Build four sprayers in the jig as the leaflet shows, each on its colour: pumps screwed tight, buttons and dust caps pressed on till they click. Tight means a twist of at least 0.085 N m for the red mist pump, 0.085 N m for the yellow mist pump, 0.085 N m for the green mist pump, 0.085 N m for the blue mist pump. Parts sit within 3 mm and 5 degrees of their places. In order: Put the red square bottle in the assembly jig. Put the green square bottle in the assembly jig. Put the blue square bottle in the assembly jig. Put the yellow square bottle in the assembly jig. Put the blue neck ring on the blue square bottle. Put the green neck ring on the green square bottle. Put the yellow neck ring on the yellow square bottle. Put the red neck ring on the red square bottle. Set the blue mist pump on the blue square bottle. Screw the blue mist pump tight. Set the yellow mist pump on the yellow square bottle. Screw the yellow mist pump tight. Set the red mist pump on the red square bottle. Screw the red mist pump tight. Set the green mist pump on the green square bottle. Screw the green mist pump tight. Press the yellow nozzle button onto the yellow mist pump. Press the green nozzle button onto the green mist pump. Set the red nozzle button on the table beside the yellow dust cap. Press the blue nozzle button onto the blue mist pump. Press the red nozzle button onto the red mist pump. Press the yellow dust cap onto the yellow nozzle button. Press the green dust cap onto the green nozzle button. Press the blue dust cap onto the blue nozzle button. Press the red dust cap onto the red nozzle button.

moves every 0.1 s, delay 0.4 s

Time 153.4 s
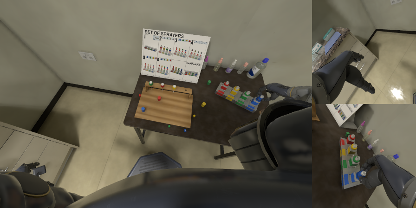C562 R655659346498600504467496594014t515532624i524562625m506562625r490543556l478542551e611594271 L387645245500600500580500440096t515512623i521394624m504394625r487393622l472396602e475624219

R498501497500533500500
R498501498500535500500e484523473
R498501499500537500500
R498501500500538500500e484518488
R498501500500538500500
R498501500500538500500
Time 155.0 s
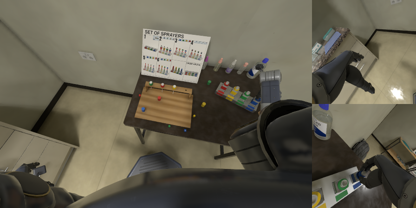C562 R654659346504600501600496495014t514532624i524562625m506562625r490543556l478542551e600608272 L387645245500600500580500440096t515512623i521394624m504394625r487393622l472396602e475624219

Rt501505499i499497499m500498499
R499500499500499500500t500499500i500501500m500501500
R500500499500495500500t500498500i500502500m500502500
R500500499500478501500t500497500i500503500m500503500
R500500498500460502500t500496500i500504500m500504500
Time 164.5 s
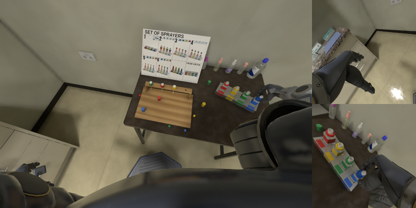C562 R654660345499600499506501600032t515523624i524570626m506570625r491539565l478539559e611597260 L387645245500600500580500440096t515512623i521394624m504394625r487393622l472396602e475624219

R499499498500500500500t500501500i500496500m500498500
Rt500501499i500497499m500498499
Rt501510498i499492499m500493499r499500499l500500499
R500499498500504500500t502518495i498489497m499490497r500500497l500500497
R500500498499517500500t502518495l501500497
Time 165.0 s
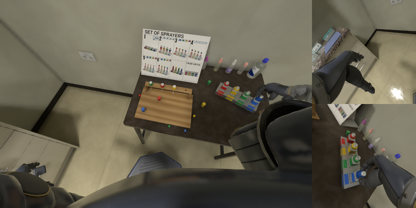C562 R655660346499600500467499595020t515529624i524564625m506564625r491540566l479540560e612592271 L387645245500600500580500440096t515512623i521394624m504394625r487393622l472396602e475624219

R499500498499530500500t501518495i498490497m500492497r500500497e493521465
R498500498500535500500t502518494m500491496r500500497l501501498e487526468
R499500498500537499500t502520493i498489496l500500498e483526477
R499500499500538499500r500500497l500500498
R499500500500539500500m500490496r500500497l500500498e488514491
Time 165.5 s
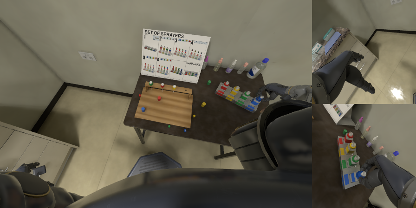C562 R655660346499600499485500599015t515531624i524561625m506561625r490540563l479540557e611597262 L387645245500600500580500440096t515512623i521394624m504394625r487393622l472396602e475624219

R498500500500539500500l500501498
R498500500500539500500
R498500500500541500500r500501498l500501498
R499500499500545500500e490508525
R499500499499548500500
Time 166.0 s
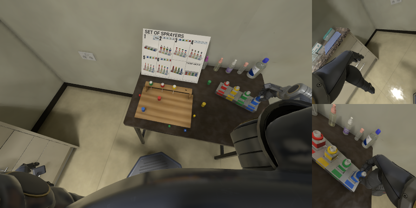C562 R654660346499600500554500584015t515531624i524561625m506561625r490540559l479540554e604607255 L387645245500600500580500440096t515512623i521394624m504394625r487393622l472396602e475624219

R498500500499550500500t503519494i499490497m499491496r499501499e503489541
R499500500499538499500t501509497i499495498m499495498r500501500
R499499499499517500500t500499500i499500500m501500500r500500501
Rt500498500i499502500m501502500r500499501
Rt500498500i500503500m501503500
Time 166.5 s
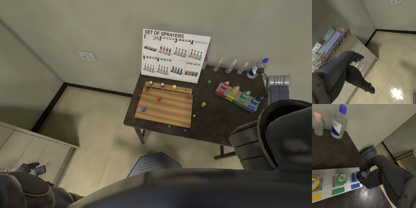C562 R654660346500600502599500516015t514531624i524561625m507561625r491541557l478541552e601608269 L387645245500600500580500440096t515512623i521394624m504394625r487393622l472396602e475624219

R499499498500486500500t501497500i500504500m500504500
R500499499500465500500t501494500i500508500m499508500r500500502l500499502
R500499498500454500500t501495500l500499504
R499498498500452500500m499504500r500501505l500499503
R499499498500454500500r500500504l501498503
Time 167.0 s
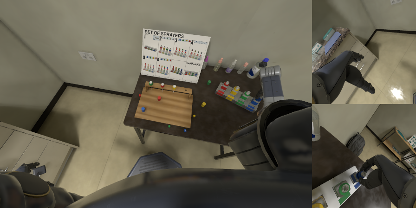C562 R654660346500600501600500494020t514528624i524563625m507564625r490540557l478541552e601607271 L387645245500600500580500440096t515512623i521394624m504394625r487393622l472396602e475624219

R500499499501458500500l501498503
R501498499501461500500r500500502
R501498498501462500500r500500502e510488498
R500498498501463500500r500500502l500500501
R500498499501463501500r500500502l500500501
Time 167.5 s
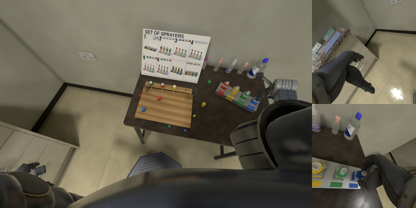C562 R654660346500600500571500570033t515523624i523571625m506570625r490541562l479539556e605605255 L387645245500600500580500440096t515512623i521394624m504394625r487393622l472396602e475624219

R500498500500463500500r500500502
R500499500500464500500l500501501
R500499500501466500500t500503500i500496500m500497500l500501501
R499498501501478500500t500511500i500488500m500489500
hold
